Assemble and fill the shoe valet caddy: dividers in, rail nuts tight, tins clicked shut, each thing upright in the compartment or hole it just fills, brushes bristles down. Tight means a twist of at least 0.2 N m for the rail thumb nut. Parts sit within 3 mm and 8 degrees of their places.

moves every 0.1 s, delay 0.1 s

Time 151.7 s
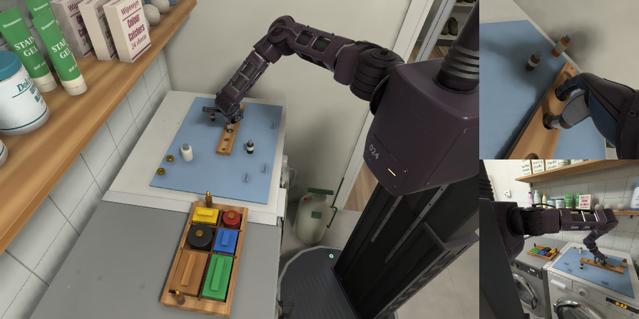C545 R488680469500600500519500598043t513512605i519567605m505567606r492533555l482533550e531589461

hold
hold
Rt500512500i501488500m500488500
Rt500506499i500498500m500497499
Rt500503500i500497500m500496500
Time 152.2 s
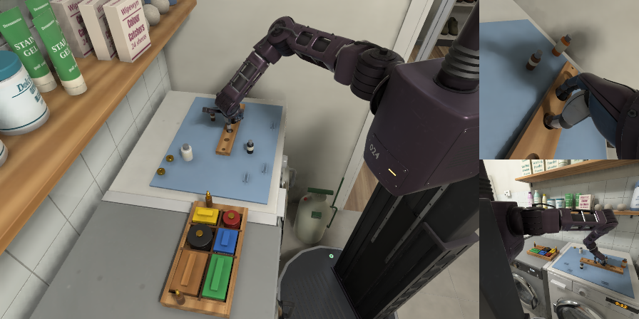C545 R488680469500600500519500598038t513514605i520564605m505565606r492533555l482533550e530590461

Rt500502500i500495500m500495500
Rt500508499i500493499m500494499r500500499l500500499
Rt501517496i499491498m500492497r500500498l501500498
Rt502523493i499489497m500490496r500500497
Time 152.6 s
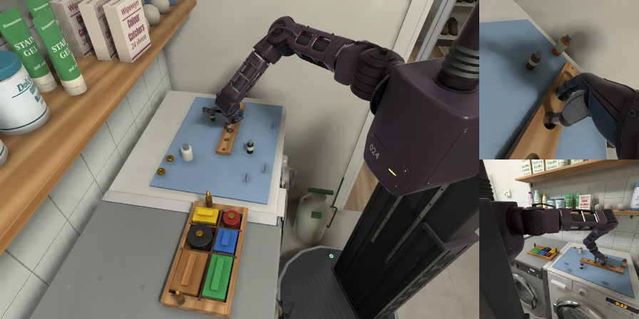C545 R488680469500600500519500598027t513519605i520558606m505558606r492533555l482533550e530590461

Rl501500498
Rt502522493i499488497m500489496r500500498l501500498
Rr500500498
Rr500500498l500500498
Rr500500498l500500498
hold
Rr500501498l500501498
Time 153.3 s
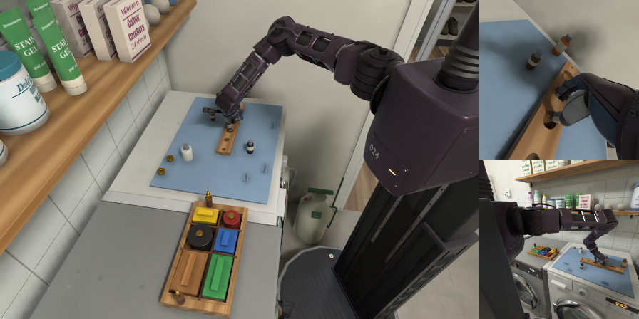C545 R488680469500600500519500598024t513521604i520557605m506557605r492533551l483533546e530590461

hold
hold
R500495498
R500490498t502521494i498489497m499490497r500501499l500501499
R500485499
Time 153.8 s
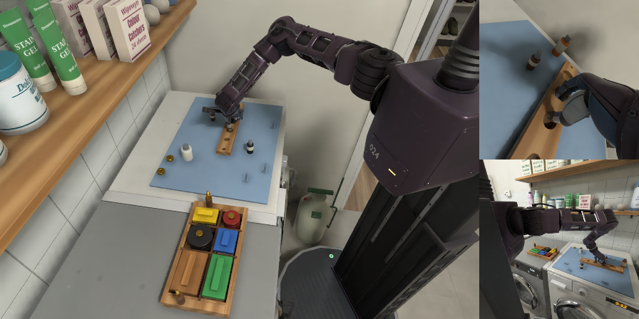C545 R488679469500600500518500598024t513521604i521557605m506557605r492534549l482534544e531590461

R501484499
R501486499t502520494i499490497m500491497r500501499l500501500
R501491500t502519494
R500495499t502518495m500492497
